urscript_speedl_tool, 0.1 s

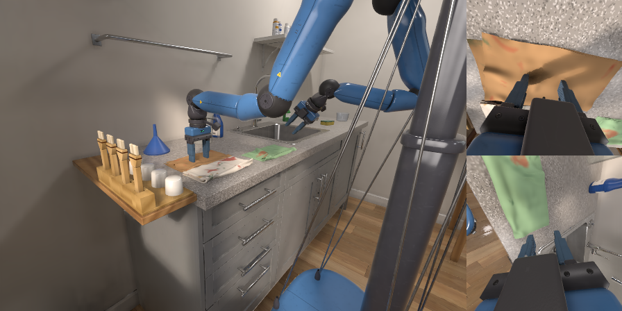R 271 181 992, -48 77 43, -57 -64 51, 40. L -133 274 831, 0 100 0, 67 0 75, 61. Base. Camera 1199, 0 31 95, 100 -1 0

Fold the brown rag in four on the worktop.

speedl(in_tool([0.000, 0.000, 0.000, 0.00, 0.00, 0.00]), a=5) # right
rq_move(147) # right
speedl(in_tool([0.000, 0.000, 0.008, 0.00, 0.00, 0.00]), a=5) # left
rq_move(107) # left
set_base([0.000, 0.000, 0.00])
